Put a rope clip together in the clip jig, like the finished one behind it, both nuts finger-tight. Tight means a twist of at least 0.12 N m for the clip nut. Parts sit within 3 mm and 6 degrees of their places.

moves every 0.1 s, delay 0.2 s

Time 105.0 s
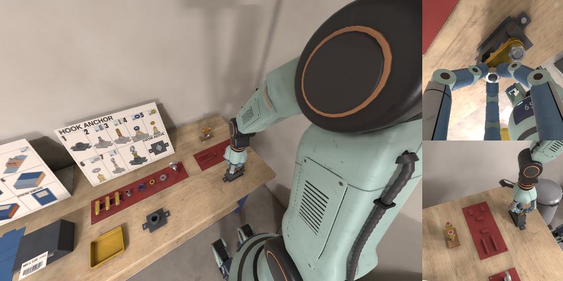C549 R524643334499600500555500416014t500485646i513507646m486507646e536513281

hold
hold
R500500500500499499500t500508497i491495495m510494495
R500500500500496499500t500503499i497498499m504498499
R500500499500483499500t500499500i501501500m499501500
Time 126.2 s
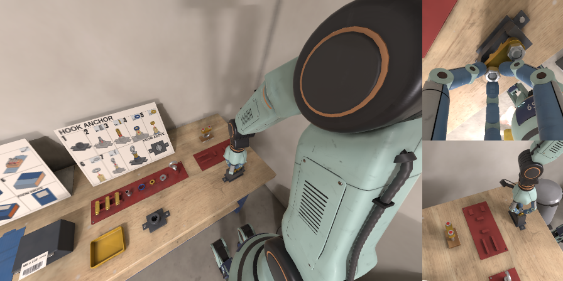C549 R524644334500600500579500438023t500481646i517510646m483510646e536513282

R500499500500445500500t500498500i501501500
R500499500500445500500m499501500
R500500500500446500500
R500500500500445500500
R500500500500444500500
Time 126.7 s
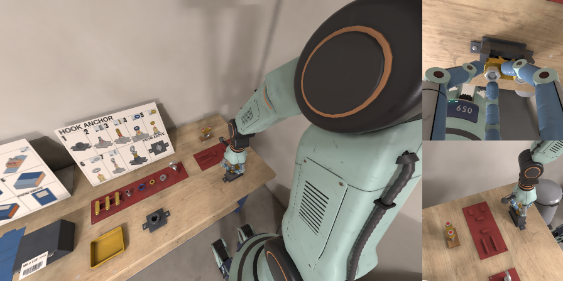C549 R524644334500600501597500526027t500478646i518511646m481511646e536513281

R500500500500445500500i501500500
R500500500500446500500
R500500500500445500500
R500500500500445500500
R500500500500445500500
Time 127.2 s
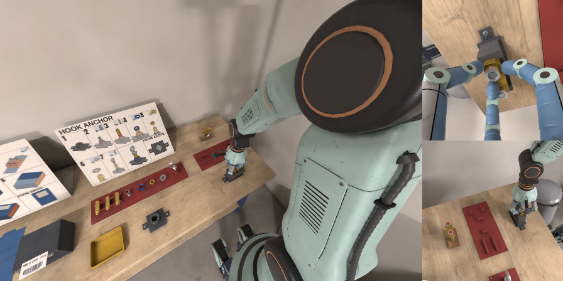C549 R524644334500600501526499597028t500478646i519511646m481511646e536513281

R500500500500446499500
R500500500500446499500
R500500500500445500500
R500500500500445500500
R500500500500445500500
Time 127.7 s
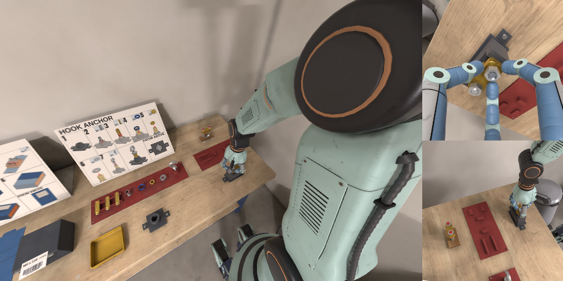C549 R524644334500600500423499564028t500478646i519511646m481511646e536513281

R500500500500444500500
R500500500500445500500
R500500500500445499500
R500500500500445499500
R500500500500445500500
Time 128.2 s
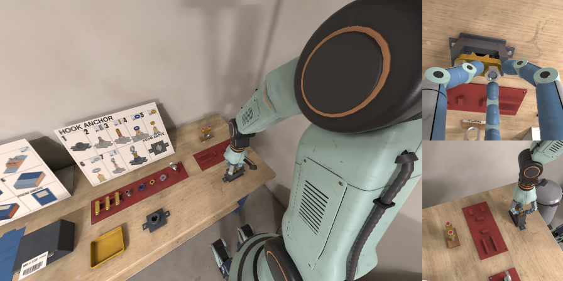C549 R524644334499600500403499475028t500478646i519511646m481511646e536513281

R500500500500450500500
R501500499500468500500
R500500499500488500500
R500500500
hold
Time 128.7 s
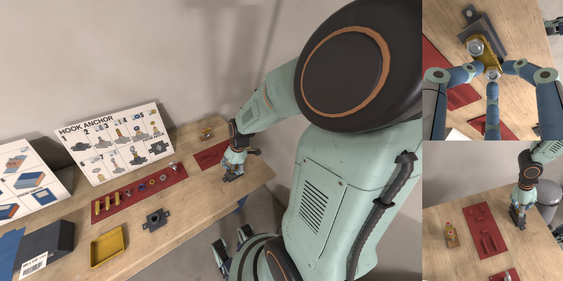C549 R524644334500600500451500413028t500478646i519511646m481511646e536513281

Rt500504500i497498500m504498500
R500500500500501500500
Rt500504500
R500500500500501500500t500504500i497498500m504498500
R500500500500504500500i497498500
R500500500500516500500t500501500i499500500m500499500
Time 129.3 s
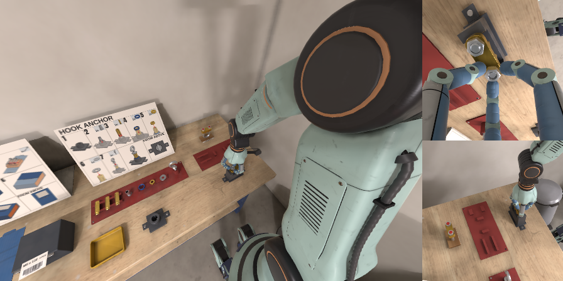C549 R524644334500600500451500413020t500482646i517509646m485509646e536513281

R500500500500530500500t500503498i497499498m504497497
R500500500500543500500t500506497i493497496m508494495
R500500500500552500500t500508496i490495495m511493494
R500500500500554500500t500509496i489494495m511493494
R500500500500555500500t500510495i488494494m512493493
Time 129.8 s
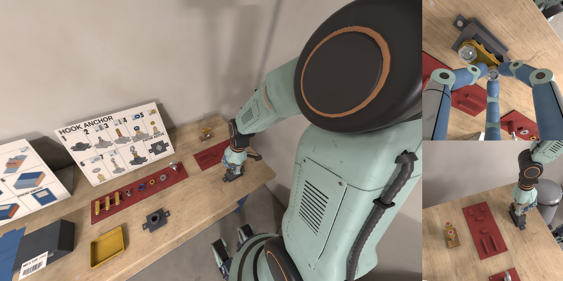C549 R524644334500600500419500442016t500484646i515508645m487508646e536513281

R500500500500554500500m513492493
R500499500500555500500
R500499500500555500500
R500499500500555500500
R500500500500555500500
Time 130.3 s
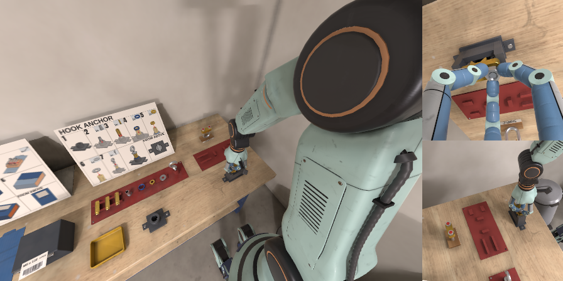C549 R524644334500600500408500540014t500485646i514508645m487508646e536513281

R499500500500555500500
R499500500500555500500
R500500500500555500500
R500499499500556500500
R500499499500555500500
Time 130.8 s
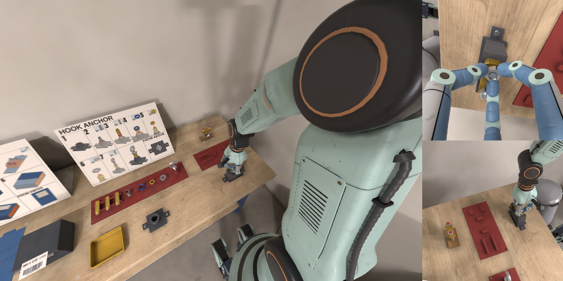C549 R524644334500600500487500599014t500485646i514508645m487508646e536513282

R500500500500555500500
R500500500500556500500
R500499500500555500500
R500499500501555500500
R500500500501555500500
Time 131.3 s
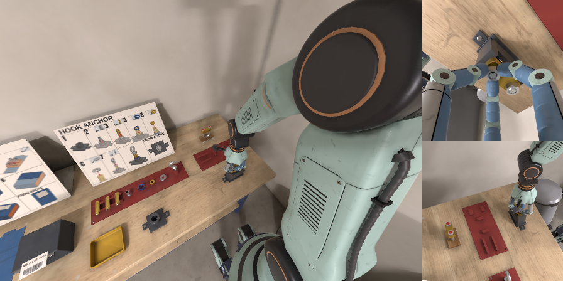C549 R524644334500600500580500560014t500485645i514508645m487508646e536513282

R500500499500555500500
R500500500500555500500
R500500501500556500500
R500499500500555500500
R500499500500551500500
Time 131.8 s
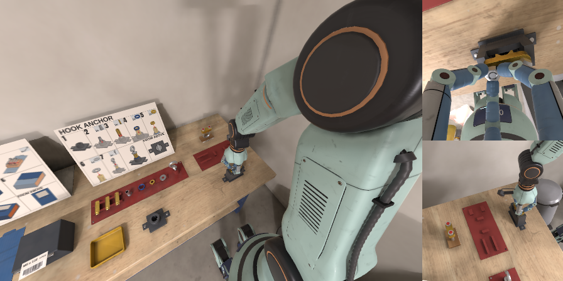C549 R524644334500600500592500461014t500485645i514508645m487508646e536513282

R500499500500532500500
R500499500500511500500
Rt500508496i491494495m510493494
Rt500506497i493496496m508495495
Rt500505498i495497497m506496497
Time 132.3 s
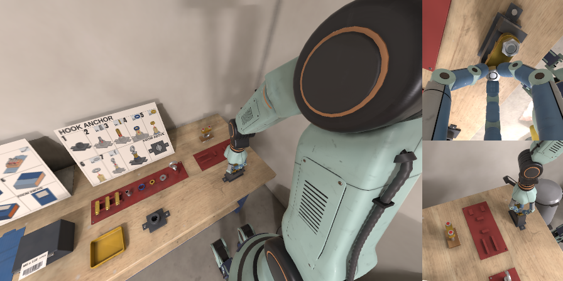C549 R524644334500600500546500411014t500485645i514508645m487508646e536513282

Rt500502499i498499499m502499499
R500500500500497500500t500499500i500501500m499501500
R500500499500484500500t500497500i502502500m497502500
R500500499500469500500t500497500i503502500m497502500
R500500500500456500500
R500500500500449500500t500497500m497501500
R500500500500446500500m498501500
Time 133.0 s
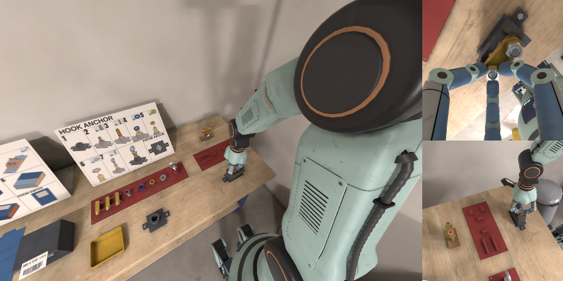C549 R524644334500600500566500425020t500482646i516509645m485509646e536513281

R500500500500444500500t500498501i501501501m498501501
R500500500500445500500t500498501i501501501
R500500500500446500500
R500500500500446500500
R500500500500446500500i501500500
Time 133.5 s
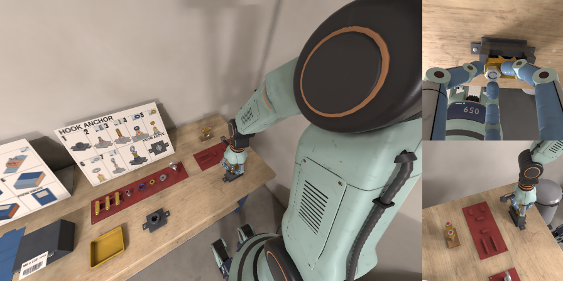C549 R524644334500600500596500527027t500478647i519511646m481511647e536513282

R500500500500444500500
R500500500500445500500
R500500500500446500500
R500500500500444500500
R500499500500444500500
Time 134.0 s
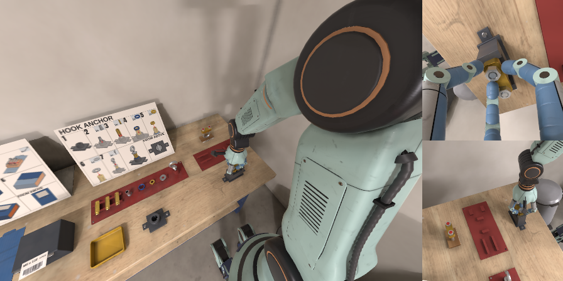C549 R524644334500600500526500596028t500478647i519511646m481511647e536513281

R500499500500445500500
R500500500500445500500m499500500
R500500500500445500500
R500500500500446500500
R500500500500445500500
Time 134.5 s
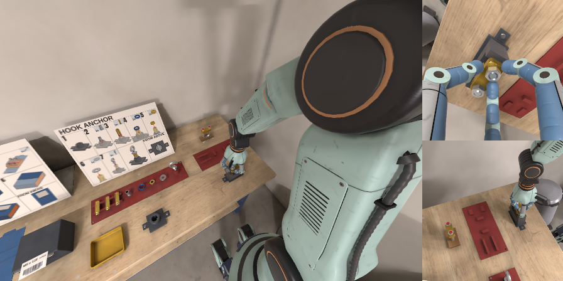C549 R524644334500600500437500577028t500478647i519511646m481511647e536513281

R500500500500446499500
R500500500500445499500
R499500500500445500500
R500500500500445500500
R500500500500444500500
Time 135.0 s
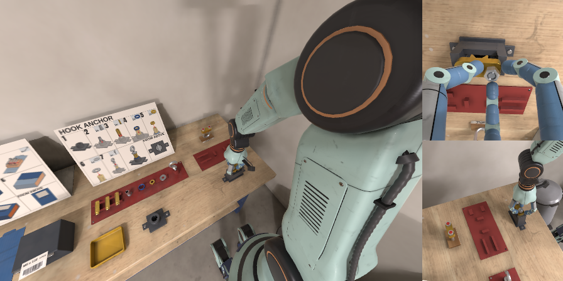C549 R524644334500600500403500475029t500478647i519511646m480511647e536513281

R500500500500449500500
R500500500500468500500
hold
hold
hold
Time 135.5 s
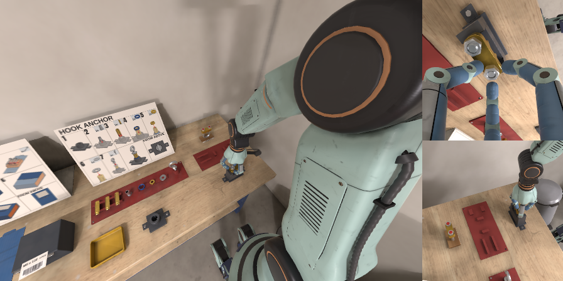C549 R524644334500600500450500413029t500478647i519511646m480511647e536513281

Rt500505500i496498500m505497500
hold
R500500500500501499500t500506500i496498500m505497500
R500500500500505499500i496498500m504498500
R500500500500523500500t500504498i496498498m506497497
R501500499500541500500t500507497i492495496m510495495
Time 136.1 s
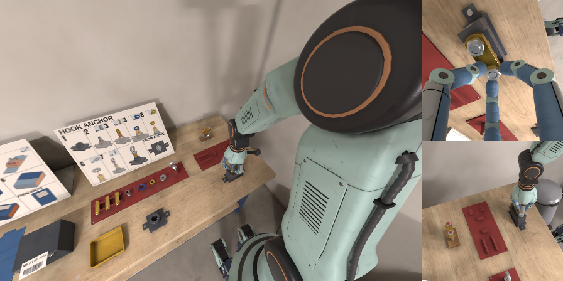C549 R524644334501600500450500414019t500483647i516509646m485508647e536513281

R501500499500550500500t500508496i490495495m510494494
R500500500500554500500t500509496i489494495m511493494
R499500500500555500500t500511495i487494493m513492493
R500500500500556500500i487493493m513491492
R500500500500555500500
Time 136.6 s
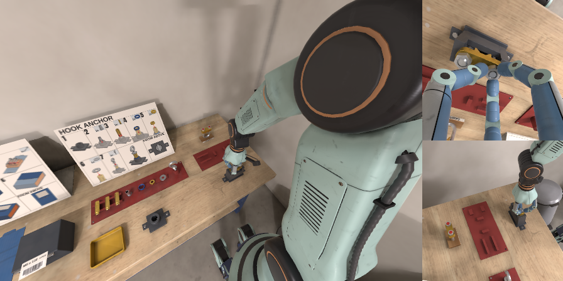C549 R524644334500600500402500479015t500485646i514507646m487507646e536513282

R500500500500555500500
R500500500500555500500
R500500500500554500500t500510495i488494494m512493493
R500500500500555500500
R500500500500556500500
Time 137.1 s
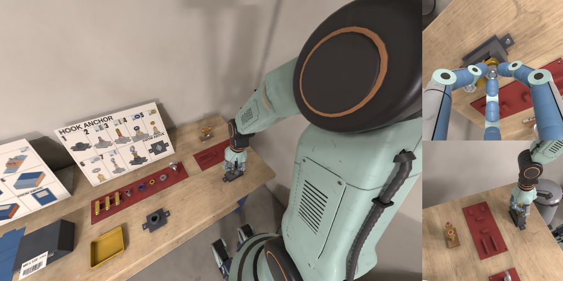C549 R524644334500600499432500574014t500485646i514508646m487507646e536513282

R500500500500555500500
R500500500500556500500
R500500500500555500500
R500500500500551500500
R500500500500531500500
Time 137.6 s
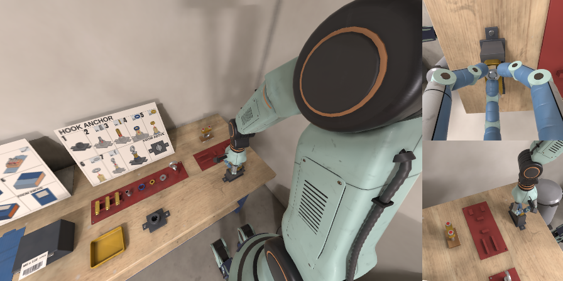C549 R524644334500600500520500598014t500485646i513508646m487507646e536513282

R500500500500512500500
Rt500508496i491494495m510493494
Rt500507497i493495496m508494496
Rt500505498i494496497m506496497
Rt500502499i498499499m502499499
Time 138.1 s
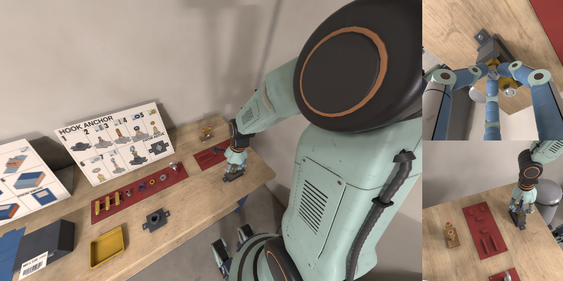C549 R524644334500600500564500577015t500485646i514508646m487507646e536513282

R500500500501498499500t500499500i501501500m499501500
R500500500501495499500t500497500i503502500m498502500
R500500500500490500500t500495500i504502500m496502500
R500500500500473500500
R500500500500455500500m497502500
R500500500500446500500m498502500
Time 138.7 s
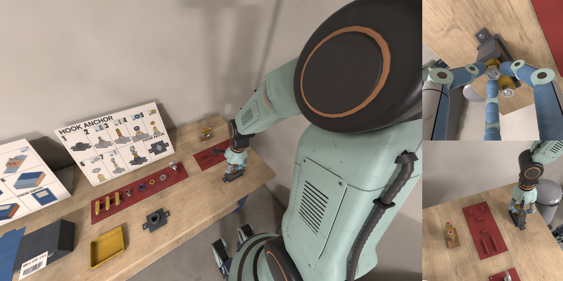C548 R525645334500600500553500585022t500480647i517510646m484509647e537514282

R500500500500445500500t500499500i501501501
R500500500500445500500
R500500500500446500500
R500500500500445500500
R500500500500444500500
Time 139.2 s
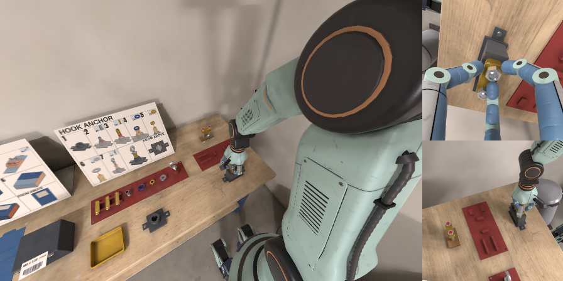C549 R524644334500600501448499585028t500478647i519511647m481511647e536513281

R500500501500444500500
R500500501500448499500
R500500500500468499500
hold
hold
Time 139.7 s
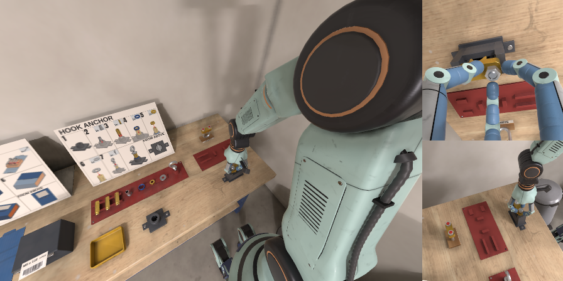C549 R524644334500600500401500512028t500478647i519511647m481511647e536513282

hold
Rt500505500i495497500m504497500
R500500500500501500500
Rt500505500i495497500m504497500
R500500500500504500500t500505500i496497500m505498500
R500500500500516500500t500504498i494496497m506497497
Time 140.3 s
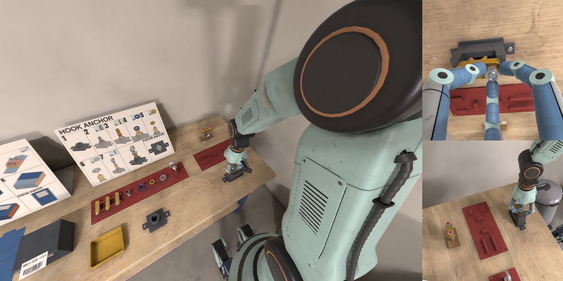C549 R524644334500600500401500512020t500482647i515509647m484509647e536513282

R501500500500530500500t500510495i486492492m514492492
R501500500500542500500t500516491i478488485m520487486
R500500500500551500500t500516491i478489485
R500500500500555500500t500516491m520488487
R500499500500555500500
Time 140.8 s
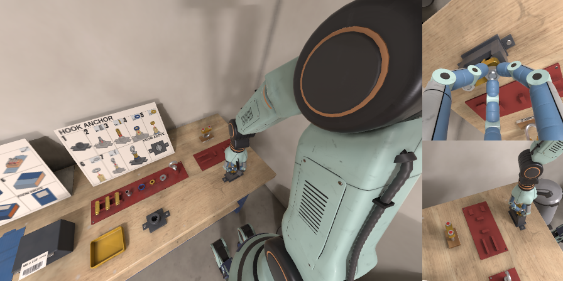C548 R525645334500600500426500567013t500485646i512507646m487507646e537514282

R500499500500554500500
R500500500500553500500
R500500500500541500500
R500499500501528500500
R500499500501521500500
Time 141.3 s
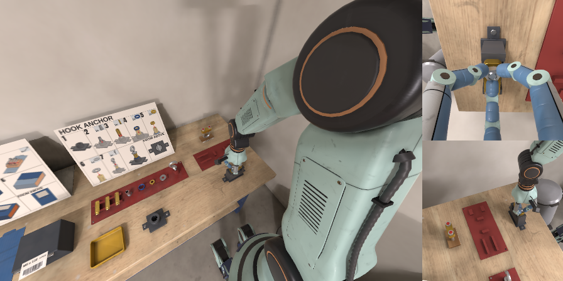C549 R524644334500600500507500600013t500486645i512507646m487507646e536513282

R500499500500519500500
R500499501500519500500
R499499500500520500500
R499499500500520500500
R500500500500519500500i480488487m521488486
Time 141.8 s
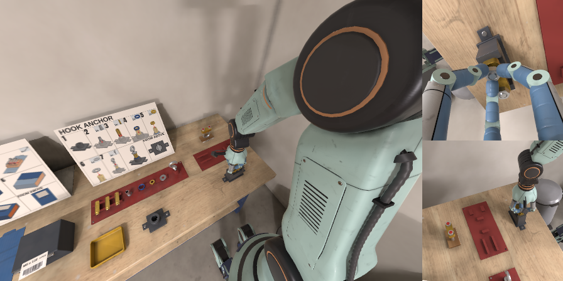C549 R524644334500600500545500589013t500486645i512508646m487507646e536513282

R500500499500519500500
R500499499500520500500
R500499500500520500500
R500499500500519500500
R500499499500519500500
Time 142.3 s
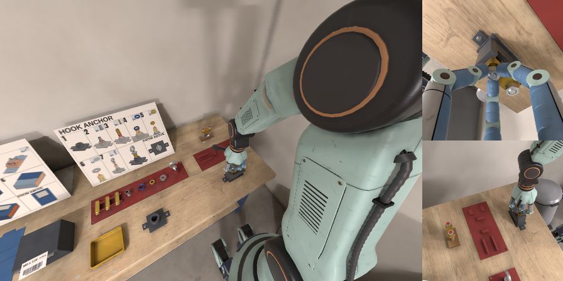C549 R524644334500600500575500566013t500486645i513507646m487508646e536513282

R500500500500520500500
R500500500500520500500t500515492i477491486m518485487
R500499500500520500500
R500500500500520500500i475492486m516483487
R500500500500519500500
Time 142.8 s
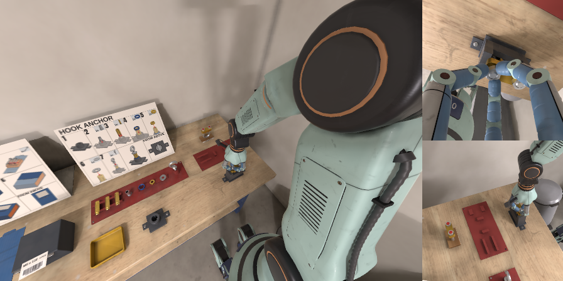C549 R524644334500600500594500534014t500486645i515505646m489510645e536513282

R500500500500514500500i475494486
R500500500500510500500
R500500500500508500500i474494485m515482487
R500500500500498500500
Ri473495485m515481487
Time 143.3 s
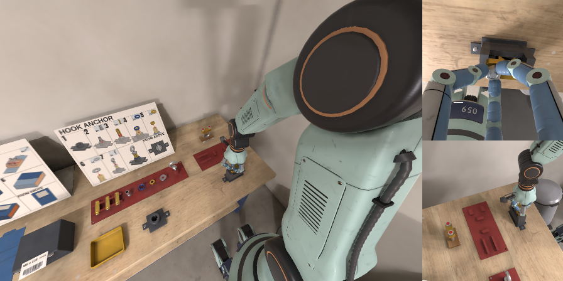C549 R524644334500600500600500508014t500486645i515505646m489510645e536513282

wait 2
Rt501515492i473495485m515480487
Rt501511494i481495490m512487491
Rt500503499i494499498m503496498
Rt500499500i501501500m499501500
Rt500497500i503502500m497502500
Rt500495500i505504500m495502500
Rt500491500i507506500m491502500
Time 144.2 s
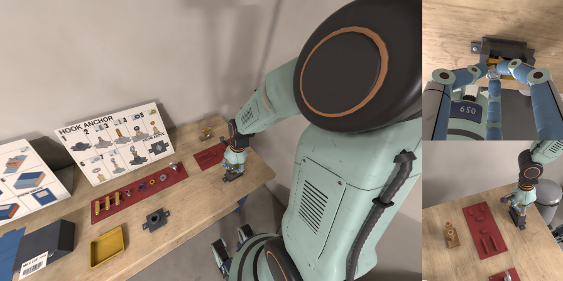C549 R524644334500600500599500511017t500484646i516506647m488511646e536513282

Rt500493501i505505500
Ri502503500m495501501
R500498500
R500490500
R500481500
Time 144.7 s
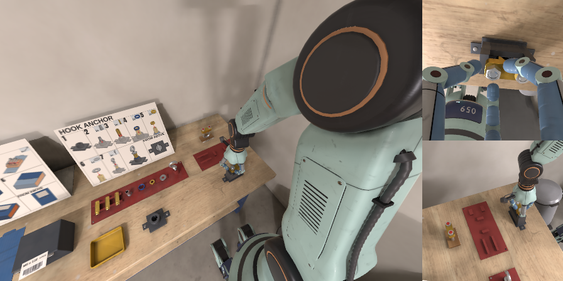C549 R524644334500600500599500511034t500475647i522512647m479513646e536513281

R501471499
R501464499
R500461500
R500462501
R500468501
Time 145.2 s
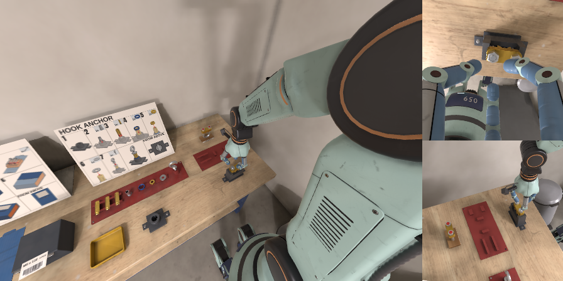C549 R524630334500600500599500511034t500475647i522512647m479513647e539509272

R500477500
R500488500
hold
hold
hold
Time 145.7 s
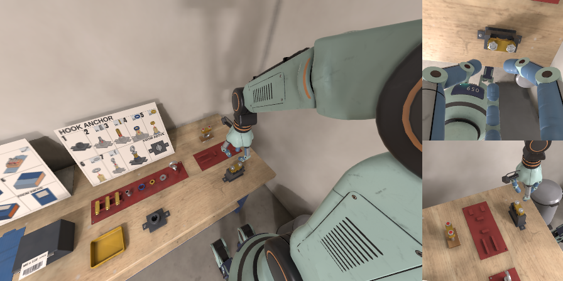C549 R524617334500600500599500511034t500475647i522512647m479513647e541507263

hold
hold
hold
hold
hold
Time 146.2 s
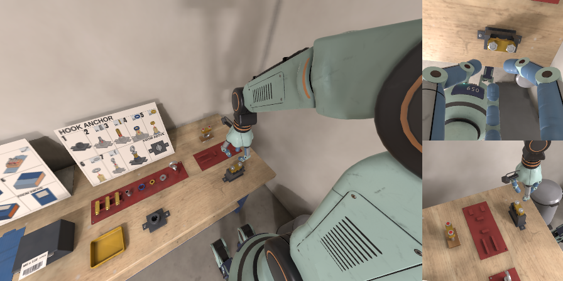C549 R524617334500600500599500511034t500475647i522512647m479513647e541507263

hold
hold
hold
hold
hold
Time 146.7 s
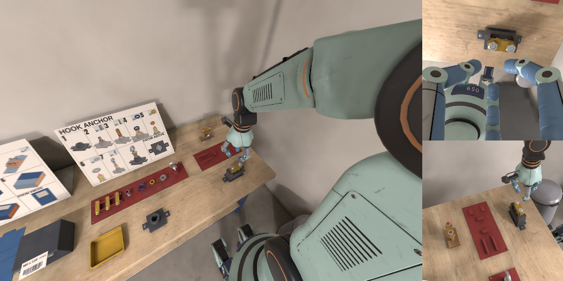C549 R524617334500600500599500511034t500475647i522512647m479513647e541507263

done
